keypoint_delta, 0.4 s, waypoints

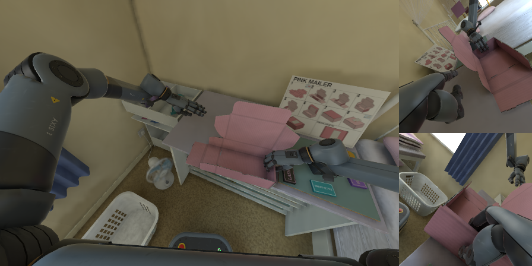R 330 564 283, -13 99 3, -96 -13 26, 3, tips 16 40 122, 25 60 124, 6 60 123, -14 59 120. L -75 461 520, 18 98 -1, -98 18 9, 49, tips 29 -83 89, 33 -143 97, 6 -153 102, -22 -144 97. Base. Head 3 48. Camera 1363, 0 74 67, 100 0 0

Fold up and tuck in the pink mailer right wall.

R480500515496499501504501499t503527487i498480491m500492496r500497498 L470500494495501499505499505t499501504i500500499m500501501r500501500 B500500470 E501500
